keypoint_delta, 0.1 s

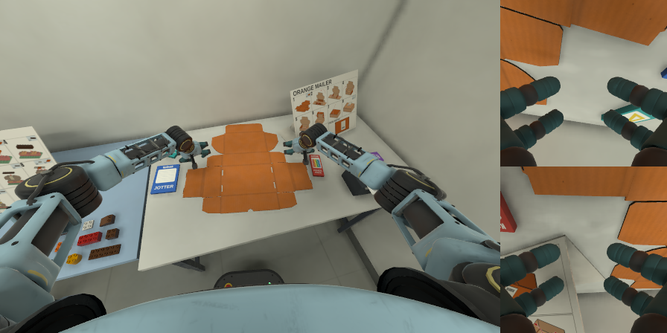R 221 607 542, -3 88 47, -100 0 -7, 38, tips 19 -27 111, 19 27 112, -19 27 112, -19 -27 112. L -249 600 504, -3 90 43, -94 12 -32, 38, tips 19 27 112, 19 -27 112, -19 -27 112, -19 27 112. Base. Head -4 54. Camera 652, 0 81 59, 100 0 0

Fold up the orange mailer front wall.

R500500500504500500495500499t500500500i500500500m500500500r500500500 L495508497495488523501502495t500501500i500500500m500499500r500501500 B500500500
